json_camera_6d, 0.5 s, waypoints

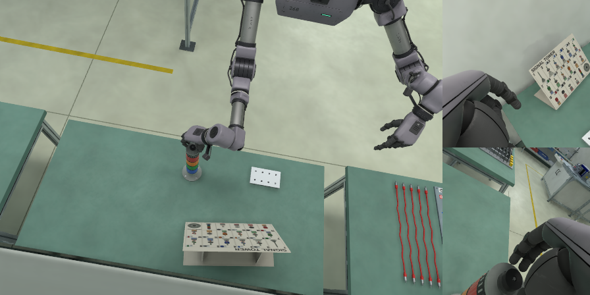R -118 -2 1233, -10 40 91, -86 -49 12, 41, tips 15 19 124, 23 76 125, 5 75 126, -11 40 62, -27 39 55. L 578 -31 1066, -32 27 91, 38 -84 39, 48, tips 15 -3 124, 24 -90 126, 5 -43 74, -11 -40 66, -27 -38 59. Base. Camera 1452, 10 -40 -91
{"right": {"position": [-0.118, -0.002, 1.233], "rotation": [-0.493, 0.774, -0.396, -0.864, -0.488, 0.123], "gripper": 0.041, "thumb": [0.015, 0.019, 0.124], "index": [0.023, 0.076, 0.125], "middle": [0.005, 0.075, 0.126], "ring": [-0.011, 0.040, 0.062], "little": [-0.027, 0.039, 0.055]}, "left": {"position": [0.578, -0.031, 1.066], "rotation": [-0.868, -0.469, -0.166, 0.380, -0.840, 0.386], "gripper": 0.048, "thumb": [0.015, -0.003, 0.124], "index": [0.024, -0.090, 0.126], "middle": [0.005, -0.043, 0.074], "ring": [-0.011, -0.040, 0.066], "little": [-0.027, -0.038, 0.059]}, "base": [0.000, 0.000, 0.000]}

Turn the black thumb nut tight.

{"right": {"position": [-0.121, -0.010, 1.215], "rotation": [-0.493, 0.774, -0.397, -0.865, -0.487, 0.122], "gripper": 0.043, "thumb": [0.015, 0.018, 0.124], "index": [0.023, 0.076, 0.125], "middle": [0.005, 0.076, 0.126], "ring": [-0.011, 0.040, 0.066], "little": [-0.027, 0.038, 0.059]}, "left": {"position": [0.578, -0.032, 1.065], "rotation": [-0.867, -0.468, -0.173, 0.373, -0.838, 0.398], "gripper": 0.049, "thumb": [0.015, -0.003, 0.124], "index": [0.024, -0.089, 0.126], "middle": [0.005, -0.043, 0.074], "ring": [-0.012, -0.040, 0.065], "little": [-0.027, -0.038, 0.059]}, "base": [0.000, 0.000, 0.000]}
